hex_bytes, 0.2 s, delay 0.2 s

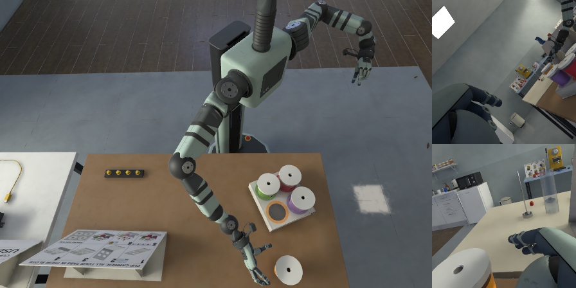R 145 953 27, 89 41 -18, -20 0 -98, 81, tips 12 -22 96, 17 99 100, 3 101 98, -11 102 95. L 616 849 781, -18 78 -60, 22 62 75, 61, tips 13 11 103, 13 -89 104, 6 -36 62, -8 -34 56. Base. Camera 1106, -4 87 48, 100 5 0

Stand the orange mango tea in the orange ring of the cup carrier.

7897FE9598088567F10007FF82680C7FB7A78328007E98118007DF81A8048027FD8008008003FF800800800800800800800800800800800800800800800
